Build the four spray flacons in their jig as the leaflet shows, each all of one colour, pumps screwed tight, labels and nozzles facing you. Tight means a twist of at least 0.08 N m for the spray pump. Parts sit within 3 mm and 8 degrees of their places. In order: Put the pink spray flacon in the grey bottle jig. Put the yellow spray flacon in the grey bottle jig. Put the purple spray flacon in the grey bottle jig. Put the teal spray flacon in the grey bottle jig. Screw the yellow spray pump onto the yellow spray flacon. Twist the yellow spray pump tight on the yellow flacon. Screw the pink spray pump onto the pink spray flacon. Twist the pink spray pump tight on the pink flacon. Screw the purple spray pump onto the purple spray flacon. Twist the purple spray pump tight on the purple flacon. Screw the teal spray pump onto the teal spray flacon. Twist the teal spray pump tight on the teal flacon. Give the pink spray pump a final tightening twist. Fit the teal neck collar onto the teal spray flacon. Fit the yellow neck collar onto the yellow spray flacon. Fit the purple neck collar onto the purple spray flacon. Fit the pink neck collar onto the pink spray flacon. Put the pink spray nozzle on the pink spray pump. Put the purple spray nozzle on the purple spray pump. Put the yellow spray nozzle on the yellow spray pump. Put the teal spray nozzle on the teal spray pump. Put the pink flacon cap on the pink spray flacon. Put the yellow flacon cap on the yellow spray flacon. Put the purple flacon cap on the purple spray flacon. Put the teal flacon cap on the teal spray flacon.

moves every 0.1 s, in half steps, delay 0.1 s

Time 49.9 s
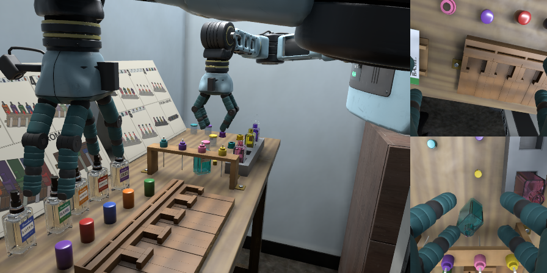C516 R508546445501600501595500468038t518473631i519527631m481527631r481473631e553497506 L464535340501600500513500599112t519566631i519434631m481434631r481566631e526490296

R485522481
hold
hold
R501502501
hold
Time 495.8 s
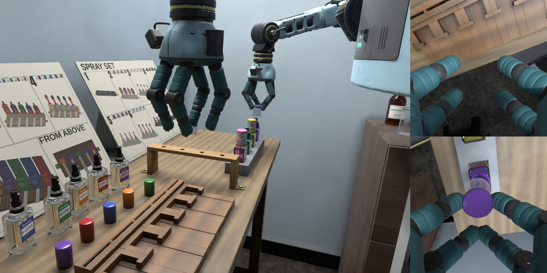C516 R546540496501600500411501546020t518481630i519518630m481505631r481495631e616464518 L496525358500600500567500574032t519524631i519476631m481476631r481524631e531479290

R500510506
R502514504
R501518501
R501518499
R501516499
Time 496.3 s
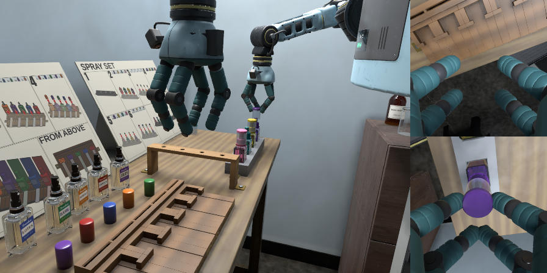C516 R546543497501600500411501546020t518481630i519518630m481505631r481495631e615464519 L496525358500600500567500574032t519524631i519476631m481476631r481524631e531479290

R501512499
hold
hold
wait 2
R503502500
R503506500
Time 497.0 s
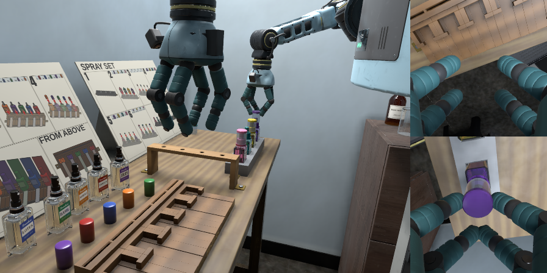C516 R546545497501600500411501546020t518481630i519518630m481505631r481495631e615465519 L496525358500600500567500574032t519524631i519476631m481476631r481524631e531479290

R503508500
R501508499
R501508499
R501508499
hold
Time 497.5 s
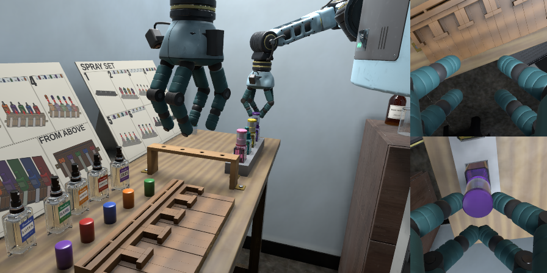C516 R546546497501600500411501546020t518481630i519518630m481505631r481495631e614465519 L496525358500600500567500574032t519524631i519476631m481476631r481524631e531479290

hold
hold
hold
R501502499t500517493i500476489m500475484r500525484
R500504500t500520491i500472486m500471480r500529480
R500506500i500471486m500470480r500530480
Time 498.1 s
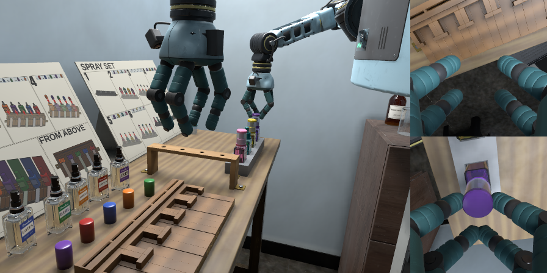C516 R546547497501600500411501546020t518481630i519518630m481505631r481495631e614465519 L496525358500600500567500574032t519524631i519476631m481476631r481524631e531479290

R500506500i500471485
R501508499
R503508500
R503508500
R503510500
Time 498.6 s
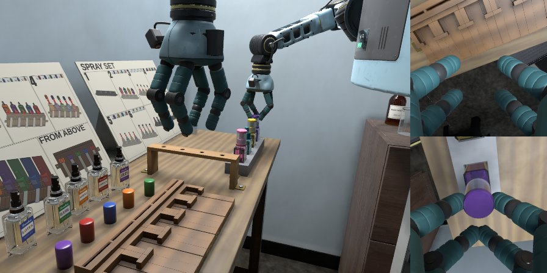C516 R546549497500600500411501546019t518482630i519518630m481505631r481495631e613465519 L496525358500600500567500574032t519524631i519476631m481476631r481524631e531478290

R503512500
R503512500
R503512500
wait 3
R501506501t500516494i500474488m500473483r500527483
R501502501t500514495i500476490m500475485r500525485
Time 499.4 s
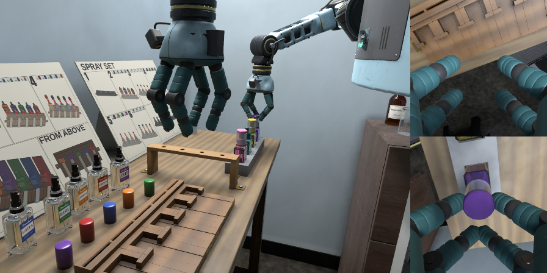C516 R546549497500600499411500546019t518482629i519518630m481505631r481495631e613465519 L496525358500600500568500574032t519524631i519476631m481476631r481524631e531479290

R501498501t500513496i500478491m500477486r500523486
R503494500t500513496i500479492m500478487r500522487
R503490500t500512496i500480492m500479488r500521488
R503490500
R503490500i500480492m500480488
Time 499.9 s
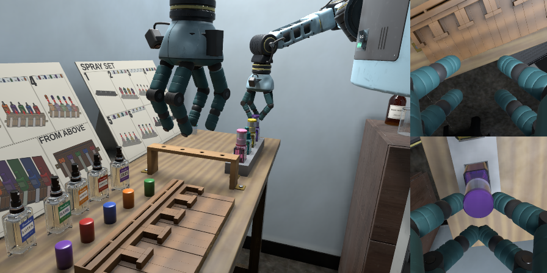C516 R546548497500600499411501546020t518482630i519518630m481505631r481495631e614465519 L496525358500600500567500574032t519524631i519476631m481476631r481524631e531479290

Ri500481493m500480489r500520489
hold
hold
Rt500511496
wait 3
R501502499
R501504499
